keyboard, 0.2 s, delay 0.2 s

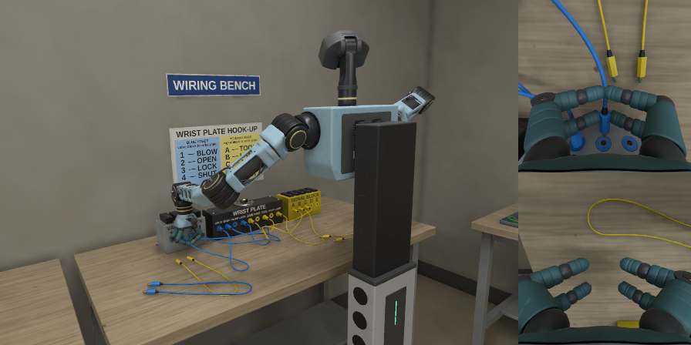R 509 460 1570, 4 100 -7, -82 0 -57, 34, tips 19 -25 110, 19 25 109, -19 26 110, -19 -25 109. L -289 534 1285, 5 100 -8, -82 0 -57, 0, tips 19 6 109, 19 -7 108, -19 -12 107, -19 13 107. Base. Camera 574, -1 19 98, 100 3 0

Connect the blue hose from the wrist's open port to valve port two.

R> x1 L> d1 w1
